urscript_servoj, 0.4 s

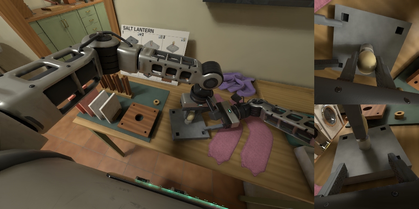R joints 57 50 -84 79 -35 68 -107, 402 -131 44, -27 88 -39, 96 29 0, 80. L joints 86 3 -98 90 86 -82 -76, 382 -63 82, 0 0 -100, -29 96 0, 32. Torso joints 464. Base. Head 14 52. Camera 112 18 470, 60 15 -79, 24 -97 0
servoj([0.9863, 0.8644, -1.4624, 1.3737, -0.6132, 1.1914, -1.8610]) # right
rq_move(70) # right
servoj([1.4970, 0.0605, -1.7079, 1.5676, 1.4973, -1.4271, -1.3331]) # left
rq_move(181) # left
set_torso([0.464])
set_base([0.000, 0.000, 0.0000])
set_head([0.2453, 0.9064])

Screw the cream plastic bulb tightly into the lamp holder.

servoj([0.9842, 0.8633, -1.4668, 1.3707, -0.6217, 1.1866, -1.8631]) # right
servoj([1.4958, 0.0606, -1.7097, 1.5677, 1.4960, -1.4252, -1.4101]) # left
rq_move(186) # left
